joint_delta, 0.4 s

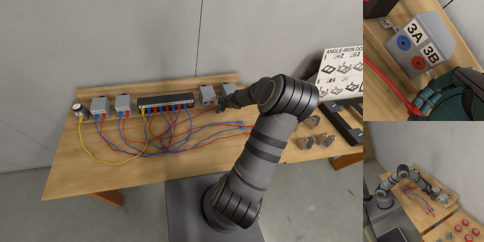R joints 39 36 19 110 -68 -1 38, 520 -151 888, 1 -11 -99, 100 2 0, 9, tips 13 27 104, 19 49 105, 5 48 105. Torso joints 591. Base. Head -9 55. Camera 11 148 1552, 57 -9 -82, -15 -99 0

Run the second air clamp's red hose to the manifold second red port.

R869681958479524724120491t502514495i498492497m499492496 B500500500
